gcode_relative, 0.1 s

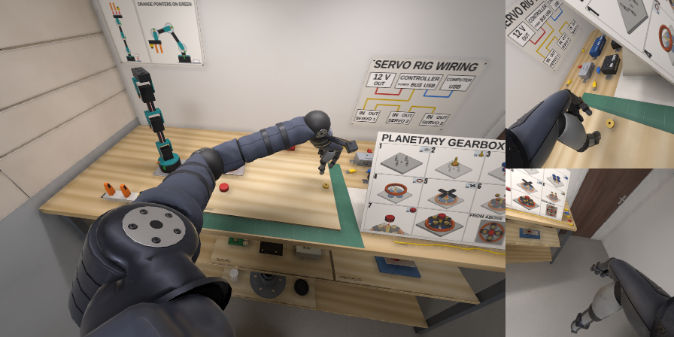R 389 -434 268, 0 0 -100, 100 0 0, 96, tips 15 -12 123, 21 106 124, 4 106 125, -13 107 122, -28 104 102. L 638 331 97, 0 0 -100, -100 -1 0, 21, tips 15 -22 124, 15 -72 126, 7 -43 74, -10 -40 66, -21 -39 60. Base. Head 52 40. Camera 103 66 546, 47 60 -64, 79 -62 0

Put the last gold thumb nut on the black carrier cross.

T1 G91 G1 X-0.1 Y-0.2 Z-0.3
T2 G91 G1 X1.4 Y-3.2 Z-10.7 A-0.2 B0.1 C0.2 S20.7
